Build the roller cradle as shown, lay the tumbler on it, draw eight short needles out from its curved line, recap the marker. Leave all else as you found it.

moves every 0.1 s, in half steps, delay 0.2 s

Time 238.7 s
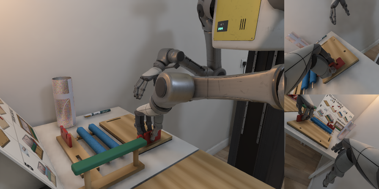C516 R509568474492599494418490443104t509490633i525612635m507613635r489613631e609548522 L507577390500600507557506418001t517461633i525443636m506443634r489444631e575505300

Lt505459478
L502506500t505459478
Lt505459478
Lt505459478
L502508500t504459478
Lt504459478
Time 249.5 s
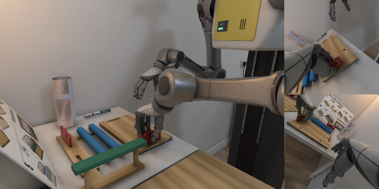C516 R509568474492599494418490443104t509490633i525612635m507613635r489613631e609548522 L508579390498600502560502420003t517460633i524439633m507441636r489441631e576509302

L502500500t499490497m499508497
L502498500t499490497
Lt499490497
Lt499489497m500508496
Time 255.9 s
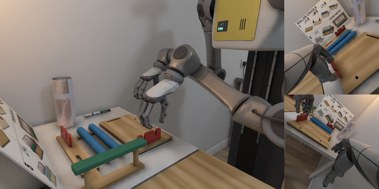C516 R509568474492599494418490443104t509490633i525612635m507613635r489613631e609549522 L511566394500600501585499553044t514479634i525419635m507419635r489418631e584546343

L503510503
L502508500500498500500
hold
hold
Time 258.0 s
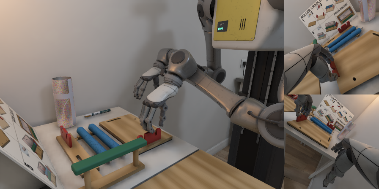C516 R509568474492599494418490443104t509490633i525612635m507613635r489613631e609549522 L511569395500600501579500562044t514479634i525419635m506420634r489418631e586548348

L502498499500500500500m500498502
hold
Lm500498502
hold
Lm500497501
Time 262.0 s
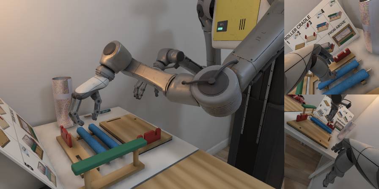C516 R509568475492599494418490443104t509490633i525612635m507613635r489613631e609548522 L453563393499600499580501560036t514475634i525422635m506423635r489422631e547530358

L445504499t500497500i500501500m500501500
L449512500499502504500t500493499i500504499m500503499
L459528500t500501500i500501500m500501500
L469542499t500502500r500501500
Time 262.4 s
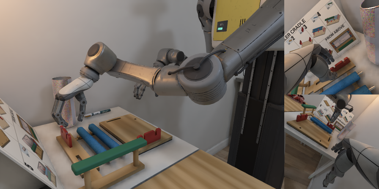C516 R509568474492599494418490443104t509490633i525612635m507613635r489613631e609548522 L440564393499600499580502560035t514474634i525423635m506424635r489422631e539523362

L484546498
L496544499i500501500
L502536499t500497500i500502500m500501500
L504526501t500500501i500501500m501500500
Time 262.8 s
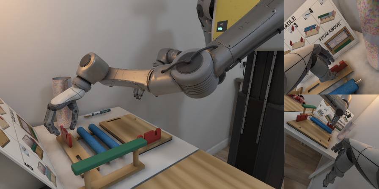C516 R509568475492599494418490443104t509490633i525612635m507613635r489613631e609548522 L434573393498600498581502559034t514475634i525424635m506424635r489423631e535520368

L502512500
L502502499t500501500i500499500m500499500
hold
hold
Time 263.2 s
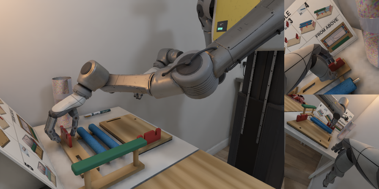C516 R509568475492599494418490443104t509490633i525612635m507613635r489613631e609548522 L434578393498600498581503559033t514475634i525425635m507424635r489423631e536522370

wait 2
Lt500497500i500504500m500503500r500503500
Lt501496500i500505500m500505500r500504500
Lt501496500i500505500m500505500r500504500
Lt501496500i500505500m500505500r500504500
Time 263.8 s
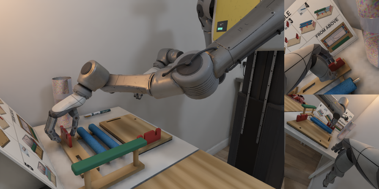C516 R509568475492599494418490443104t509490633i525612635m507613635r489613631e609548522 L434578393498600498581503559030t515473634i525426635m506425635r489425631e536522370

Li500505500m500505500r500504500
Lt500497500i500505500m500505500r500504500
Lt500497500i500505500m500505500r500504500
L502498499t500497500i500505500m500505500r500504500
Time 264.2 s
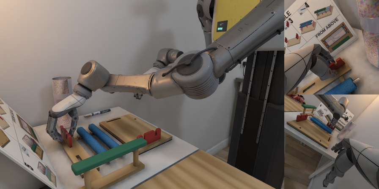C516 R509568475492599494418490443104t509490633i525612635m507613635r489613631e609548522 L434578393498600498581503559019t515469634i525433636m506432635r489430631e536522370

Lt501497500i500506500m500505500r500504500
Lt501496501i500506500m500505500r500505500
Li500506500m500505500r500505500
Lt501496500i500505500m500505500r500505500
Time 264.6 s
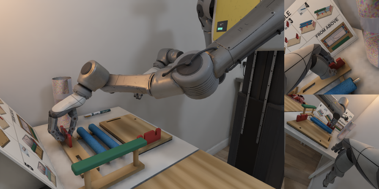C516 R509568475492599494418490443104t509490633i525612635m507613635r489613631e609548522 L434578393498600498581503559009t516465634i525439636m506438635r489435631e536522370

Lt500495498i499504498m500501499r500506500
Lt501488496i498507497m500502498r500508500
Lt502480493i498510495m500503497
Lt502479493i498511495m500504498r500503499
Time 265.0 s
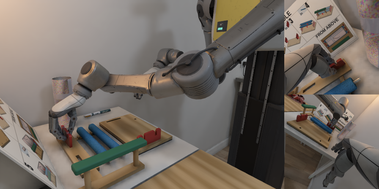C516 R509568475492599494418490443104t509490633i525612635m507613635r489613631e609548522 L434578393497600498580503559005t516463635i525443636m506442635r489442631e536522370

Lt502479492i498512495m500505498r500504498
Lt502480492
Lt502480493m499504498
Lt502480493
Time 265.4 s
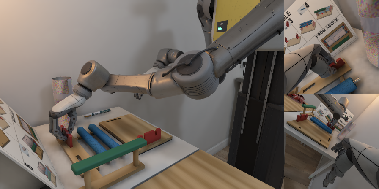C516 R509568475492599494418490443104t509490633i525612635m507613635r489613631e609548522 L434578393498600498581503559002t517462634i526443636m507443635r489444632e536522370

Lt502480493
Lt502480493
Lt502480493m500504499
Lt502480493
Lt502480493
Lt502480493
Lt502480493r500505498
L502496499t502480493
L502494499t502480493m500503498
L502490499t502480493
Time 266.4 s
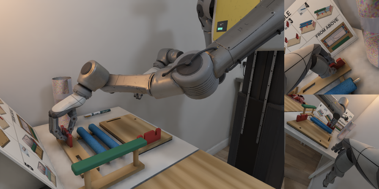C516 R509568475492599494418490443104t509490633i525612635m507613635r489613631e609548522 L434578393498600498581503559003t516462634i526443636m506443635r489444632e536522370

L502486499t502480493
L502482499t502480493
L502480499t502480493
L502478500t502480493
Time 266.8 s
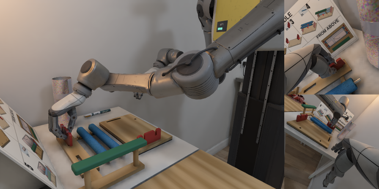C516 R509568475492599494418490443104t509490633i525612635m507613635r489613631e609548522 L434576393497600498580503559003t516462634i526443636m507443635r489444632e536522369

L504476501t501480493
L507470504t501480493e495492488
L509462504500502500500t501480493m500503499
L512460509500508498500t501480493r500505497
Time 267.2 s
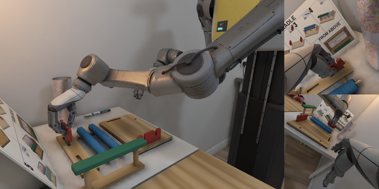C516 R509568475492599494418490443104t509490633i525612635m507613635r489613631e609548522 L434572393497600498581503559003t516462634i526443636m507443635r489444632e536521368

L515470514500514498500t501480493
L517482516500520500500t501480493
L519490517500522500500t501480493i497513495r500504498
L520494519500524498500t501480493
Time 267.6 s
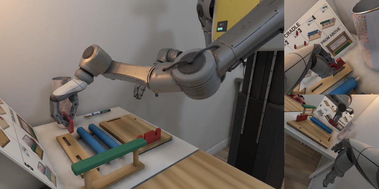C516 R509568474492599494418490443104t509490633i525612635m507613635r489613631e609548522 L436565395498600499584503554003t516462634i526443636m507443635r488445631e536520365

L519496521500526498500t501480493
L520498519502524500500t501480493i496512495
L520498517502524500500t501480493
L520498519500526498500t501479493
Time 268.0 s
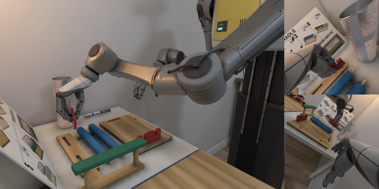C516 R509568474492599494418490443104t509490633i525612635m507613635r489613631e609548522 L440563400498600499592502538003t516462634i526443636m507443635r488444631e538522361

L522496520500524498500t501479493r501504498
L522496520500524498500t501480493
L519498521500526500500t501480493e505498479
L519500521502526500500t501480493
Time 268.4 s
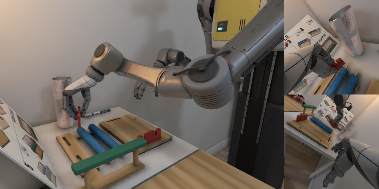C516 R509568474492599494418490443104t509490633i525612635m507613635r489613631e609548522 L444563404498600499598502521003t516462634i525443636m507443635r488445631e541524357

L520498519502524499500t501480493r500503498
L522496520500524498500t501480493m500502499
L520496517500524500500t501480492
L520496519500524500500t501480493r500503499
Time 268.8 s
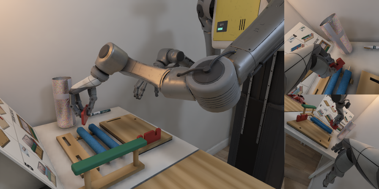C516 R509568474492599494418490443104t509490633i525612635m507613635r489613631e609549522 L448564409499600500600501501003t516462634i525443636m507443635r489445631e542524353

L522496520502526499500t501480493
L522496520502526499500t501480493
L520496519500524498500t501480493
L518496521500524500500t501480493
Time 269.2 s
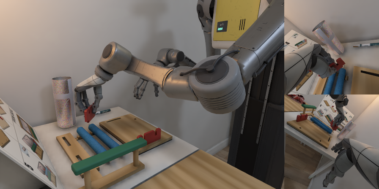C516 R509568474492599494418490443104t509490633i525612635m507613635r489613631e609549522 L452563414499600500598501482003t516462634i525443636m507443635r489444631e543523349

L518496521500524500500t501480493
L519498521500526498500t501480493e493484486
L519498521502526499500t501480493
L518496519502524500500t501480493
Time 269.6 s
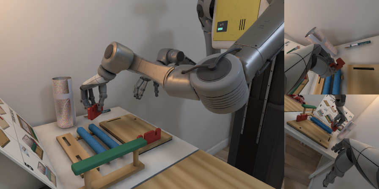C516 R509568474492599494418490443104t509490633i525612635m507613635r489613631e609549522 L456563418499600500593501464003t516462634i525443636m507443635r489444631e543522347

L519498521500524500500t501480493
L519498521500524498500t500480493
L519498521500524498500t500480493
L521500522500526500500t500480493
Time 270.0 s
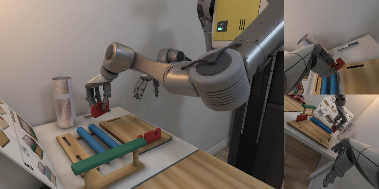C516 R509568474492599494418490443104t509490633i525612635m507613635r489613631e609548522 L460563423499600500585501447003t516462634i525443636m507443635r489444631e541519345

L525504525502526500500t500480493
L528512528502524500500t500480493
L531518532502522500500t500480493
L530524530504520501500t500480493m499502499r500504498
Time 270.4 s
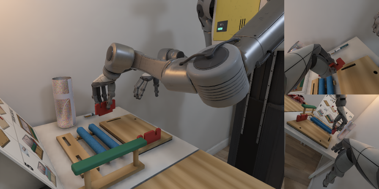C516 R509568474492599494418490443104t509490633i525612635m507613635r489613631e609548522 L464564428500600500573500432003t516462634i525443636m507443635r489444631e540517344

L523528522504516501500t500480493
L517528514502510500500t500480493
L510524509500506500500t500480492
L505516503t500480493r500503498
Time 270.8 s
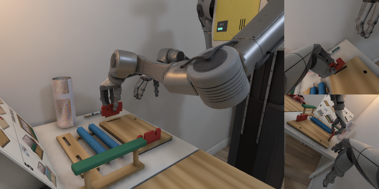C516 R509568475492599494418490443104t509490633i525612635m507613635r489613631e609548522 L470569435499600502562502421003t516462634i525443636m506443635r489444631e541519345

Lt500480493
L502498499502500500500t500480493
Lt500480493r500502499
Lt500480493
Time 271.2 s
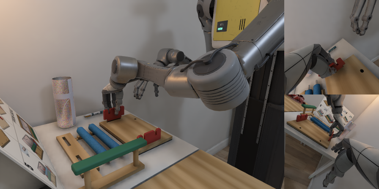C516 R509568474492599494418490443104t509490633i525612635m507613635r489613631e609548522 L471573436499600502560502420003t516462634i525443636m506443635r489444630e541520346

L502498500t500480493
L501498502500502500500t500480493
L501500504499502498500t499480493
L499500504499502498500t499480493
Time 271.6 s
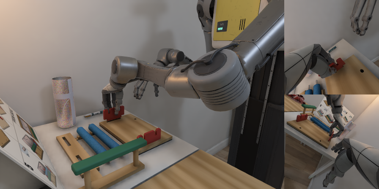C516 R509568474492599494418490443104t509490633i525612635m507613635r489613631e609548522 L471573436499600502560502420003t516462634i525443636m506443635r489444630e541520346

L500500502t499480493
L500500502500504498500t499480493
Lt499480493
Lt499480493
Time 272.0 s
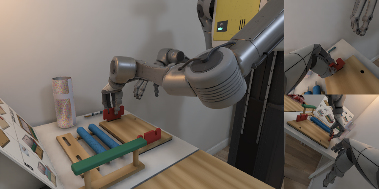C516 R509568475492599494418490443104t509490633i525612635m507613635r489613631e609548522 L471574437501600502559501419003t516462634i525443636m506443635r489444630e540519347

Lt499480493
Lt499480493
Lt499480493
Lt499480493
L500500498t499480493
L499502498t499480493
L500502498t498480493
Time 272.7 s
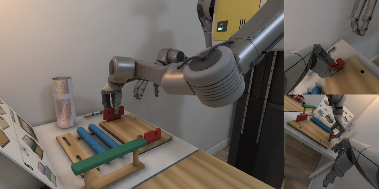C516 R509568474492599494418490443104t509490633i525612635m507613635r489613631e609548522 L471574437501600502557501418003t516462634i525443636m506442635r489444630e539518347

Lt498480493r500502499
L502502499t498480492
Lt498480492
L502502499t498480493
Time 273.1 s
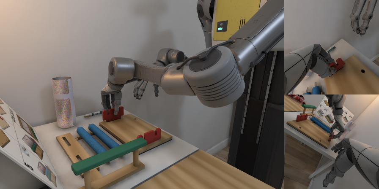C516 R509568474492599494418490443104t509490633i525612635m507613635r489613631e609548522 L470574437501600502557501418003t516462634i525443636m506442635r489444631e539518347

Lt498481493
L502502499t498481493i498513494
L502502499t498480493
L502504499t498480493
